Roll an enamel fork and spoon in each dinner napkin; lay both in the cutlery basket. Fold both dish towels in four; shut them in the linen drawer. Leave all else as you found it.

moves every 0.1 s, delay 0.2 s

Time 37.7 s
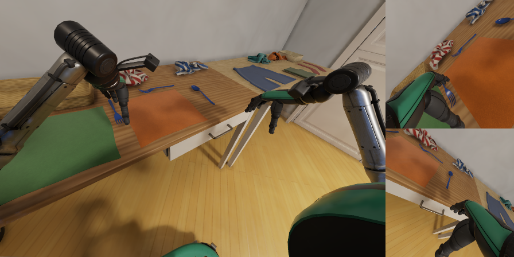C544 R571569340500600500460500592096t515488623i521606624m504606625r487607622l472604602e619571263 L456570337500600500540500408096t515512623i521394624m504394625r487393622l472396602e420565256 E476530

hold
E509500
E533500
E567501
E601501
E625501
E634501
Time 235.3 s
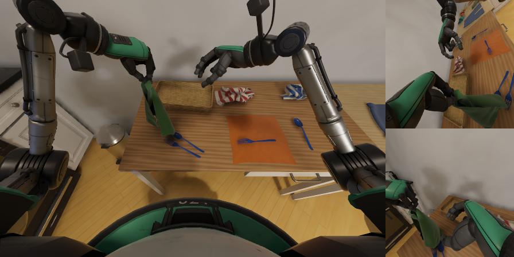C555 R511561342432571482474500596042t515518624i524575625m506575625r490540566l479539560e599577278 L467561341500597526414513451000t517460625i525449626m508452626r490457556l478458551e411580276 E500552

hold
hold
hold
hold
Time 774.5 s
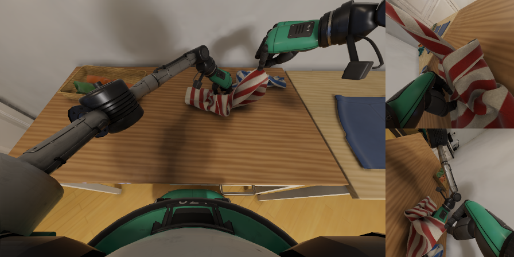C559 R554561341497590543405484525000t508542624i518545623m506544564r490543556l478542551e630538253 L536614367509597522403504523006t515468625i515438626m506457575r490460566l479461560e460558299 E500552

Lt500493499i501509499
Lt500493499i501509498
Li501508498
Lt500496500i501507498
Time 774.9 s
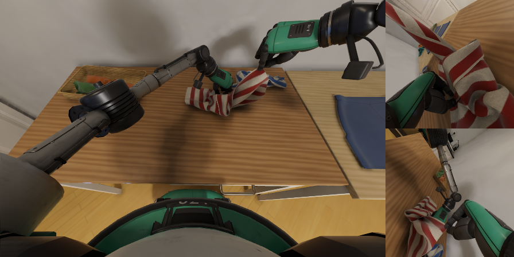C559 R553561341497590543405484525000t508542624i518545623m506544564r490543556l478542551e630538253 L537614367509597522403504523000t515462624i516444626m506457575r490460566l479461560e460558299 E500552

Lt501495500
Lt501495500
Lt501494500
Lt501495498i501505498
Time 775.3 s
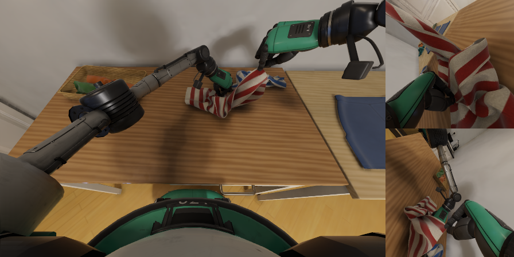C559 R553561341497590543405484525000t508542624i518545623m506544564r490543556l478542551e630538253 L537614367509597522403504523000t514459625i517449626m506457575r490460566l479461560e460558299 E500552

L500500500t502487495i503514495m500500497r500499498l500499498e498496501
L499497500t503480492i504521491r500500497l501500497
L499492499t503480492m500500497l501500497
L499489498i502520491m500500497r500500497l501500497
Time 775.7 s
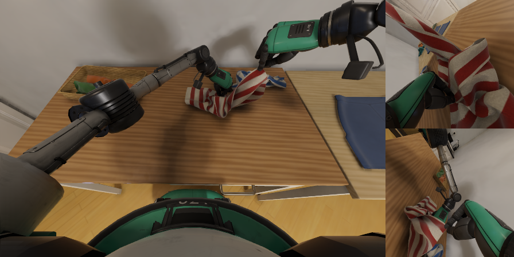C559 R554561341497590543405484525000t508542624i518545623m506544564r490543556l478542551e630538253 L537614367509597522403504523000t514457625i517449626m506456574r490460565l479461559e460557299 E500552

L499488497m500500497r500500497
L498489497t505480493m500500497r500500497l500500498
L499489496500499500500m500500497r500500497l500500498
L498489496500497500500m500500497l500500498
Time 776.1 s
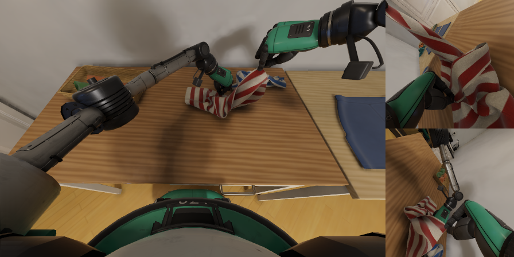C559 R554561341497590543405484525000t508542624i518545623m506544564r490543556l478542551e630538253 L536611366509597522403504523000t511457625i517450625m506456570r490460561l479461555e457556300 E500552

L497489495500494499500m500500497r500499497l500499498e481497502
L496488494500492499500t504499499i499499500m500500499r499498500l500499500
L496487493500492499500m500500503r499499503l500500503
L497487493500493499500t504494498i500505499m500500506r500500505l500501505
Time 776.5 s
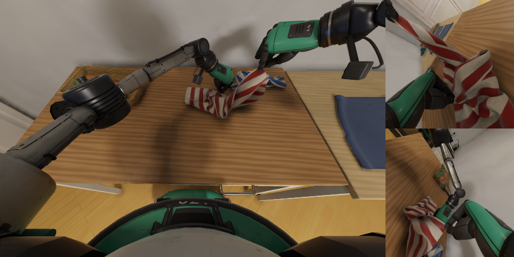C559 R553561341497590543405484525000t508542624i518545623m506544564r490543556l478542551e630538253 L535606365508597523402504519000t511457625i517451625m506456566r491460558l479460553e452556300 E500552

L497487493500493498500t504481493i503518493m500500502r500500502l500500502
L497488493500492498500t504480492i503519492m500499498r500499498l500499498
L496490494500492498500t503491497i501508497m500500497r500500497l501499498
L497493496t503499500i498499500m500500501r500500501l501500500
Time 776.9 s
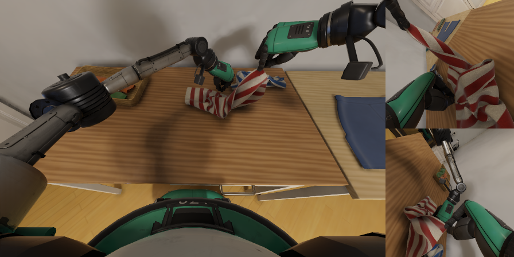C559 R554561341497590543405484525000t508542624i518545623m506544564r490543556l478542551e630538253 L534601362507597524400506508000t512458625i517449625m506456570r490459562l478461557e444555301 E500552

Lt504486495i500513495r500500502
Lt505482494i503517493m500500499r500499500l500500499
Lt504483494m500500497r500499497
Lt505489496i502511496l500500498
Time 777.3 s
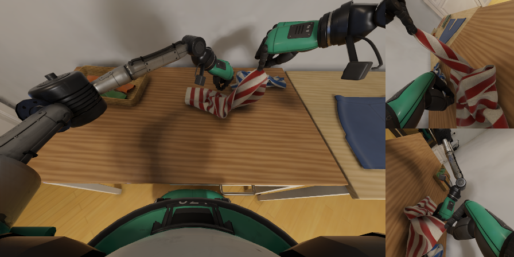C559 R554561341497590543405484525000t508542624i518545623m506544564r490543556l478542551e630538253 L533598360507597525400507501000t512458625i517449626m506456569r490459561l479460555e439554300 E500552

Lt505490497i502509497l500500499
hold
Lt504492498i501507498m500500501r500500501l500500501
Lt504493498i500505498m500500502r500501502l501500502
Lt504495499i500503499m500500504r500501503l501501503
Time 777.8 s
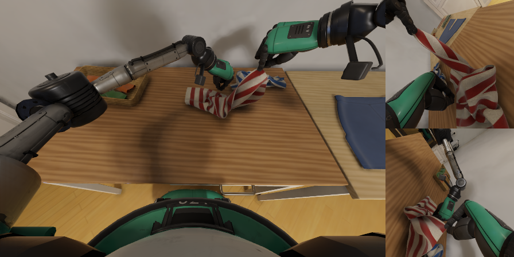C559 R554561341497590543405484525000t508542624i518545623m506544564r490543556l478542551e630538253 L533598360507597524400507501000t512458625i518450625m506456566r490458558l478460553e439554300 E500552

Lt504498499i500499500m500500505r500501504l500501503
Lm500500505r500501504l500501503
Lt503497499r500500503l500500503
Lm500500502r500500502
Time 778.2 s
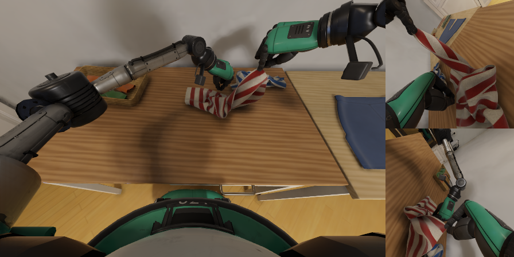C559 R553561341497590543405484525000t508542624i518545623m506544564r490543556l478542551e630538253 L533598360507597524400507501000t512460625i517450625m506456571r490459562l479461557e439554300 E500552

Lr500500502
Lm500500501
hold
hold
hold
hold
hold
Ll500500501
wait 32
L501503502502506500500
L502506504504512500500t502498500i499497501
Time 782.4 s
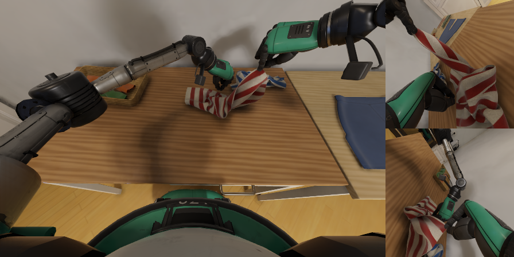C559 R554561341497590543405484525000t508542624i518545623m506544564r490543556l478542551e630538253 L533598360507597524400507501000t512461625i517450625m506456574r490460566l479461560e439554300 E500552

L502508505505516500500t502505500i498490501
L502508506505516499500t503511500i498483502
L502508506505516499500t502512499i498485500
L502508506505516499500i499488499
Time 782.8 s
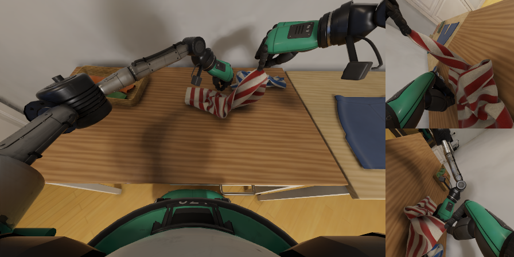C559 R554561341497590543405484525000t508542624i518545623m506544564r490543556l478542551e630538253 L533600362511596527401507515000t513461625i517448626m506456574r490460566l479461560e442556300 E500552

L502508506505516500500i500495498
L503508507505515500500
L503507506505515500500
L502507505505515499500
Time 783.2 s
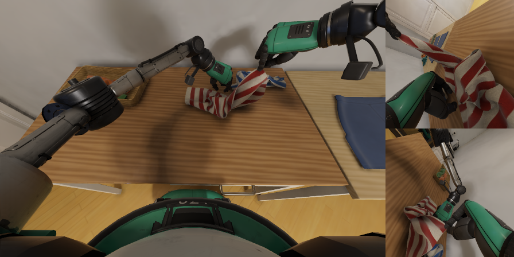C559 R554561341497590543405484525000t508542624i518545623m506544564r490543556l478542551e630538253 L535604365519593530408506538012t515472624i515434626m506456574r490460566l479461560e449557300 E500552

L501508503503510500500
L501509502e509496500
L500509501e503497501
L499510501e501499500
